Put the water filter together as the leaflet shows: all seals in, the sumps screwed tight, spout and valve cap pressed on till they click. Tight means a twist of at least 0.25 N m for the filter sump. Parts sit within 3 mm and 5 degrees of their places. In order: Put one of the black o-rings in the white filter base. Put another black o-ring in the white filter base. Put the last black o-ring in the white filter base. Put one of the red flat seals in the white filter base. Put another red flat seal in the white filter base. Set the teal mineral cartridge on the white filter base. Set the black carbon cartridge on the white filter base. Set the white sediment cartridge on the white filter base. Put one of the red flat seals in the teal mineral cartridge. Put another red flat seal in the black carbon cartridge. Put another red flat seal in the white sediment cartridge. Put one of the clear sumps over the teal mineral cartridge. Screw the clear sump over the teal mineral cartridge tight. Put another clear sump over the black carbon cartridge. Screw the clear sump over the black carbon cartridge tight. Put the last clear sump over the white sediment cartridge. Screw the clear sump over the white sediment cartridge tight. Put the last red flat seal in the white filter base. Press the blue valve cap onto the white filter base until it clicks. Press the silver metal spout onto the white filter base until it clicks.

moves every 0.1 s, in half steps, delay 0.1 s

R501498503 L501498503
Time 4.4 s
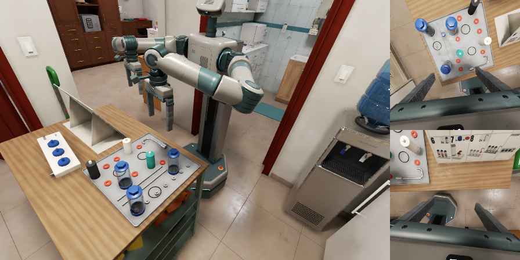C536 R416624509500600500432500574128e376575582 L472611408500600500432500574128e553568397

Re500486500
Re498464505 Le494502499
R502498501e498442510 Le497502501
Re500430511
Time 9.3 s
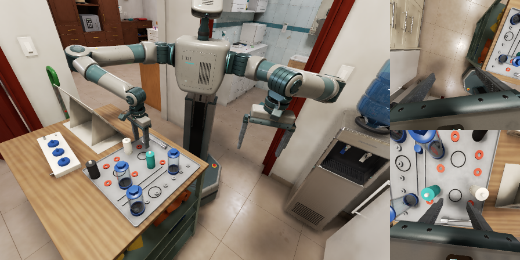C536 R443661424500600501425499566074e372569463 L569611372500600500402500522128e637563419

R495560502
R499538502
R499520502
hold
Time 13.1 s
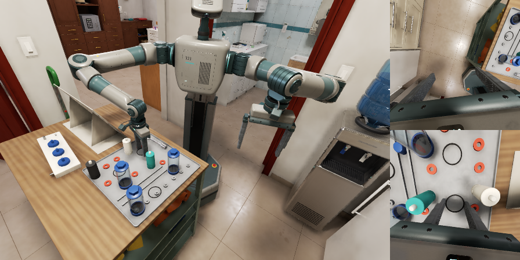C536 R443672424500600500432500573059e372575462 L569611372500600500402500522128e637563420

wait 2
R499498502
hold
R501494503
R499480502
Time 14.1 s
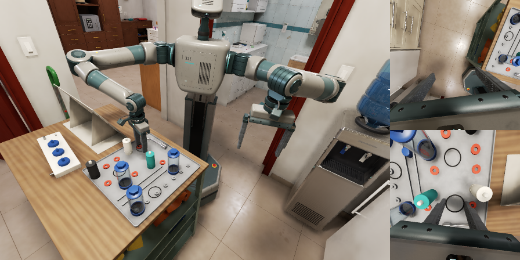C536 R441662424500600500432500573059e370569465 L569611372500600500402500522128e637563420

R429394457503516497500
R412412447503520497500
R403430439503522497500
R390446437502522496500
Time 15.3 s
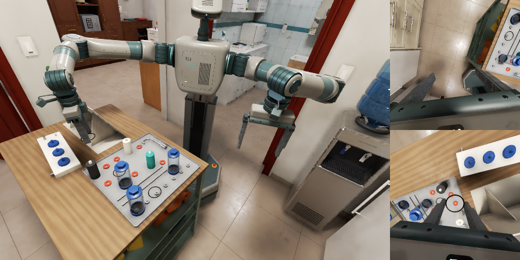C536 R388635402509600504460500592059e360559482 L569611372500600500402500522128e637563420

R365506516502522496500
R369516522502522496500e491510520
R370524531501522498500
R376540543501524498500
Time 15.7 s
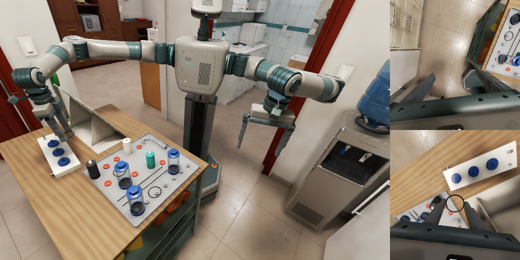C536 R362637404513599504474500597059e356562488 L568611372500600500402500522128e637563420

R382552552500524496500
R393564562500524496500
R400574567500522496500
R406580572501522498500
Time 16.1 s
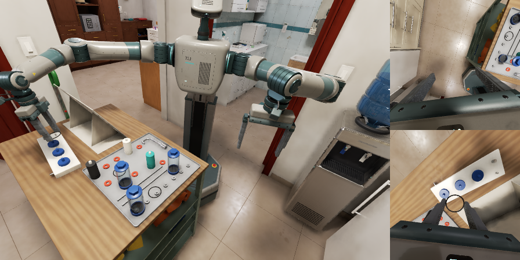C536 R342646413516599502488500599059e354568494 L568611372500600500402500522128e637563420

R412580570499522497500
R419574567499520497500
R430566558499518497500
R451558541501512498500
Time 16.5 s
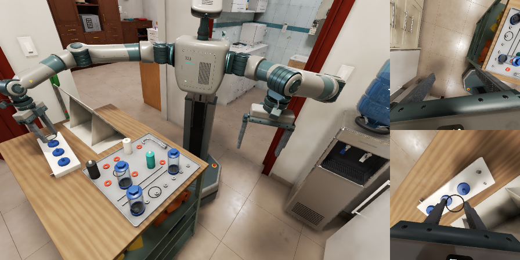C536 R326660424519598500500500600059e352575499 L568611372500600500402500522128e637563420

R471550526500508500500
R491534511
R499516506
R503504503500500500500
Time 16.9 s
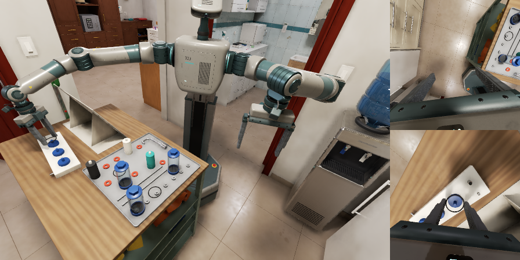C536 R321669428520598499505500600059e353579498 L568611372500600500402500522128e637563420

hold
hold
hold
hold
hold
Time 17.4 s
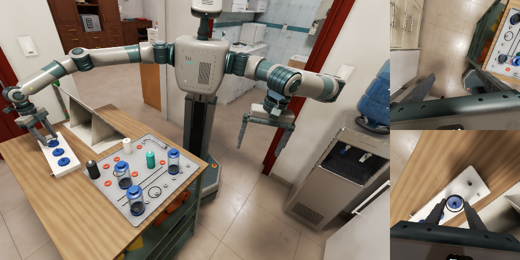C536 R321669429520598499505500600059e353579498 L568611372500600500402500522128e637563420

R504494500
R506494501
hold
hold
hold
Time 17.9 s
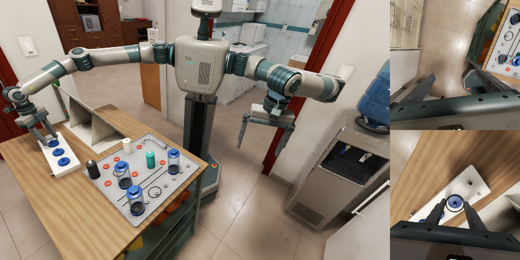C536 R321669428520598499505500600059e353579498 L568611372500600500402500522128e637563420

R504504502
R505510502
R505512502
R505510502
R506506501
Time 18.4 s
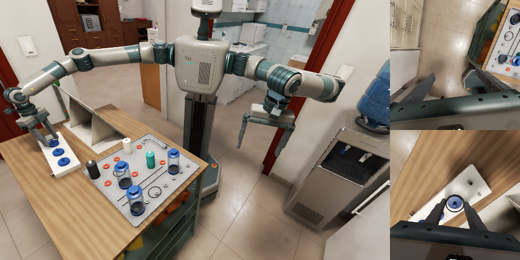C536 R322671429520598499505500600059e353579498 L568611372500600500402500522128e637563420

R510504502499500502500
R507504503501500512500
R505504504501500522500e492480518
R503506503502500529500
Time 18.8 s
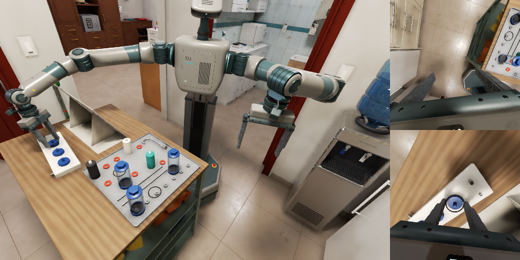C536 R322672428518598499505500600059e352579499 L568611372500600500402500522128e637563420

R503506503502500529500
R503506503502500521500
R503506503
R503506503
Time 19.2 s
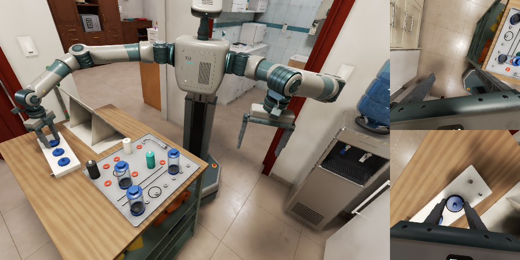C536 R322673429500600500505500600059e351576504 L568611372500600500402500522128e637562420

hold
hold
R503500503
hold
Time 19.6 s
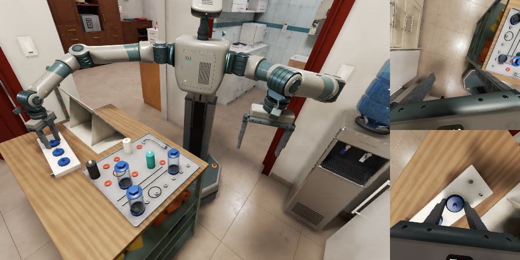C536 R322674429500600500505500600059e351576504 L568611372500600500402500522128e637562420

hold
R503498503500500500515
R503498503500500500513
R501498503
hold
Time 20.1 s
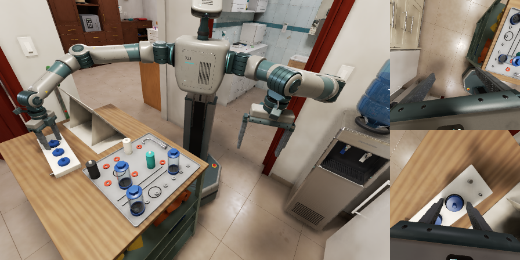C536 R322674429500600500505500600072e351576504 L568611372500600500402500522128e637562420

R502488501
R502472501
R515448496
R538424489500502500500
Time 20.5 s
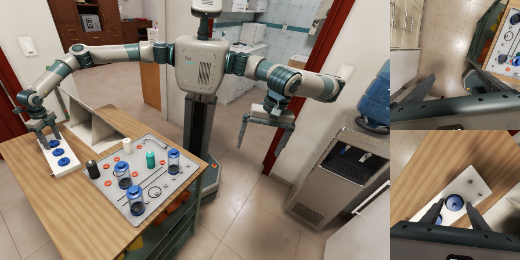C536 R322672429500600500505500600072e351575505 L568611372500600500402500522128e637562420

R564406479500504500500
R583398472500506500500
R594402468500506500500
R602408465500506500500
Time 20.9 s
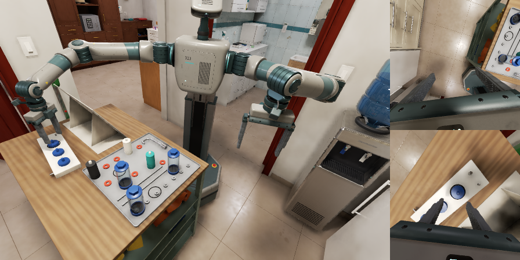C536 R331659426500600500507500600072e350570507 L568611372500600500402500522128e637562420

R609420463503506499504e509466471
R618430463501508498500e510468463
R625444462501508498497e513468456
R627456461
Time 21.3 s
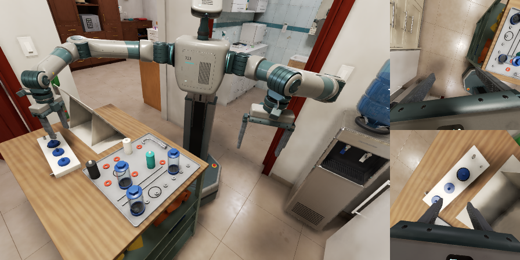C536 R349645419500600500511500599076e351564504 L568611372500600500402500522128e637562419

R628472459501506498500
R626486458501506498500
R627502456500508500500
R629514453500506500500
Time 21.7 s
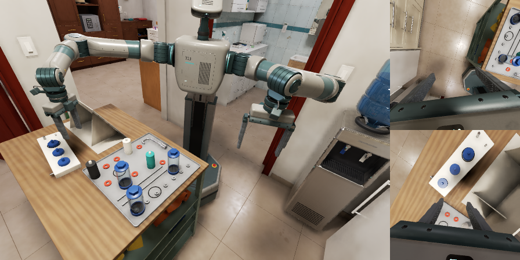C536 R370639412500600500515500599073e353561496 L568611372500600500402500522128e637563419

R629526453500506500500e538502410
R623536455501506498500e542506411
R619546459499506497500e547510411
R616558462499506497500e546524418
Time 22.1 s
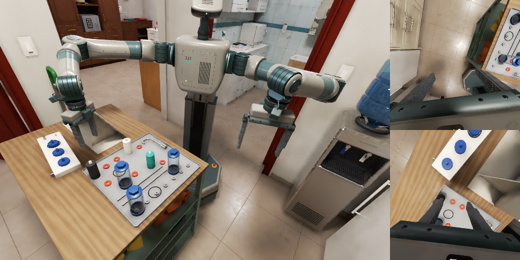C536 R392643404499600500519500598073e359561482 L568611372500600500402500522128e637562420

R611568462498506499505e551532416
R608580465498506499500
R590592470498506499496
R567596478
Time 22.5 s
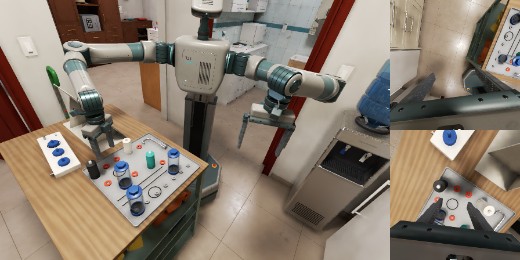C536 R411655398500600501523500597078e368565467 L569611372500600500402500522128e637562420

R539590487
R520574496
R506552501
R501528503
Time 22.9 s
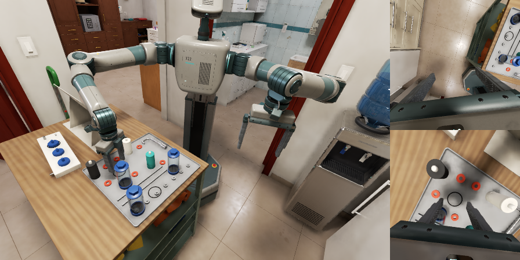C536 R421670394500600501525499597074e374574460 L569611372500600500402500522128e637563420

R501512503500500500500
hold
hold
hold
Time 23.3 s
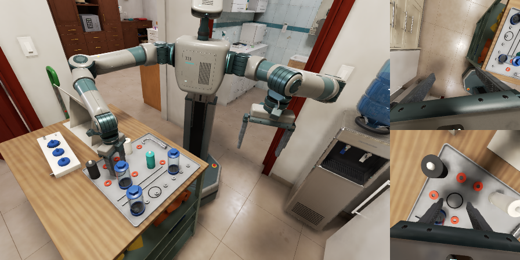C536 R421674394500600500525500597074e375576459 L569611372500600500402500522128e637563420

hold
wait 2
R497498503
R496498505
hold
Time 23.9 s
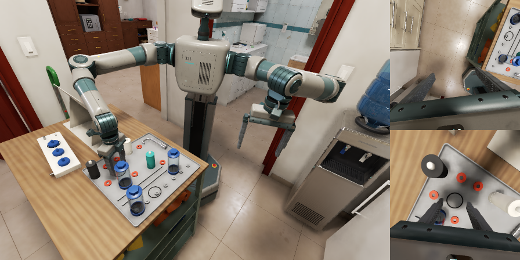C536 R421674394500600500525499597074e375576459 L569611372500600500402500522128e637563420

hold
hold
hold
R501510503
R504522502
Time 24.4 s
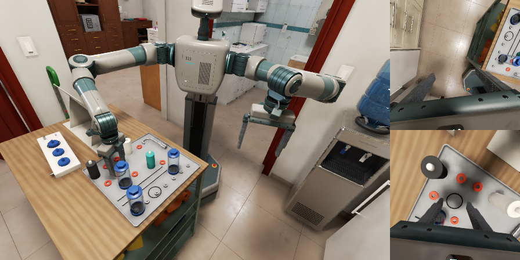C536 R421675395500600500525500597074e374577460 L569611372500600500402500522128e637563420

R504532502
R504534502
R502526501
R502516501
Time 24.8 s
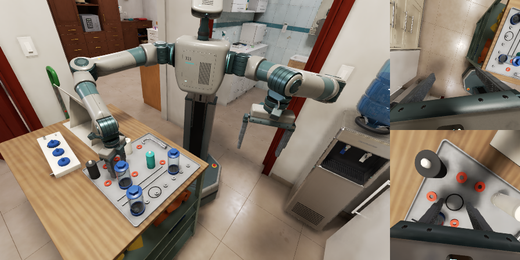C536 R421680395500600501525499597074e375579459 L569611372500600500402500522128e637563420

Re504502495
hold
hold
R499498502500500500479
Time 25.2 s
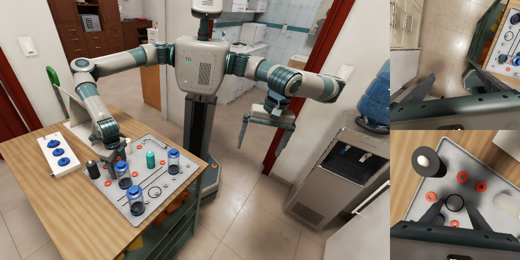C536 R421681394500600500525500597074e376580459 L569611372500600500402500522128e637563420

hold
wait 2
R499496502
R499484502500500500491
R499470502
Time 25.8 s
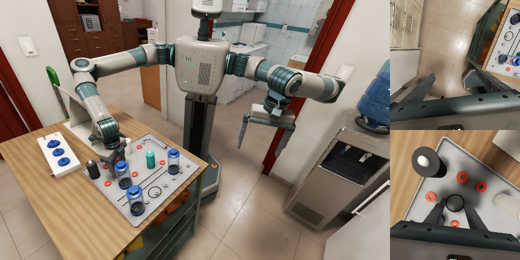C536 R421681394500600501525499597060e376580459 L569611372500600500402500522128e637563420

R501452503
R501444503
R501448503
R501460503
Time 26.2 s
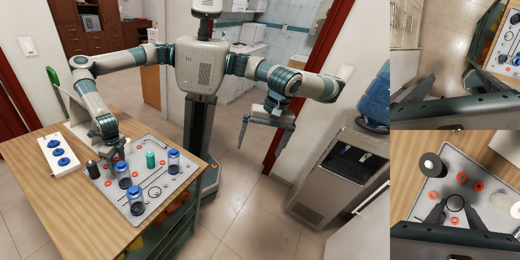C536 R421674394500600500525500597060e374575460 L569611372500600500402500522128e637563420

R500478504
hold
hold
hold
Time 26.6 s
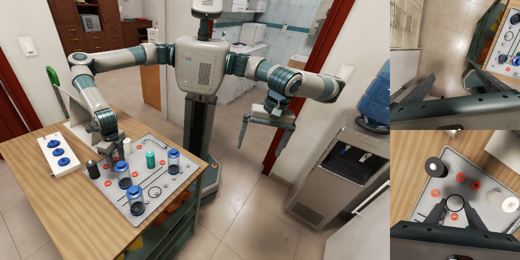C536 R421670395500600501525499597060e374574460 L569611372500600500402500522128e637563420

R499482502
R495464502
R478436505498500499500e484466515
R458420512499500497500e474458532 Le495498496
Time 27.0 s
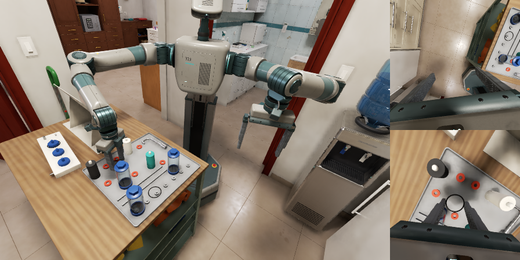C536 R420665395500600500525500597060e373571461 L569611372500600500402500522128e637563420

R429420521498500495500e458460554
R408430529499500493500
R389446531499500493500
R380458532499502493500
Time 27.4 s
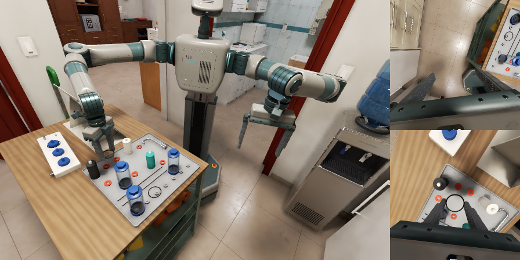C536 R409654398503600499525500597060e367566469 L569611372500600500402500522128e637562420

R379468531499500493500
R379476531499500493500
R379486531499500493500
R379494531498500495500
